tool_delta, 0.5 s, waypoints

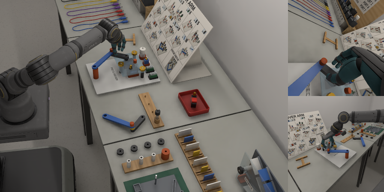R -73 1053 1325, -1 100 0, 42 0 91, 26, tips 13 20 104, 18 58 105, 3 59 105. Camera 1134, 3 71 71, 100 -4 0

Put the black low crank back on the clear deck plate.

R488501497500500500491t500507500i500495500m500492500
